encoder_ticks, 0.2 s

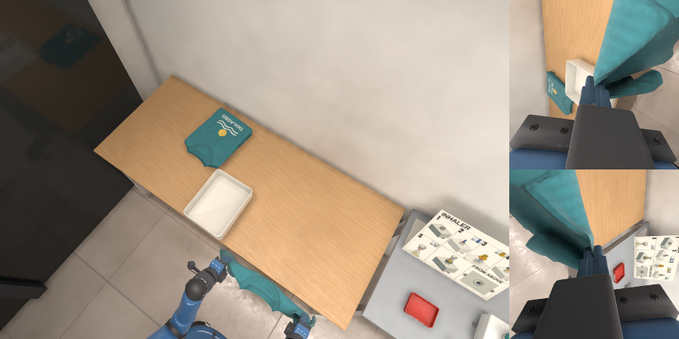R joints -5 19 132 -3 -108 -87, 570 -187 1112, 67 0 -74, 74 0 67, 3. L joints -5 19 131 -3 -109 -87, 571 185 1115, 67 0 -74, -74 0 -67, 3. Torso joints 688. Base. Camera 495 -14 2388, 34 24 -91, 58 -82 0
1993,2261,3545,2009,818,1055,3,1991,2269,3542,2010,810,1054,3,688,0,0,2048

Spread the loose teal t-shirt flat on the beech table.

1992,2268,3549,2008,806,1055,0,1991,2277,3546,2009,797,1053,0,662,0,0,2048
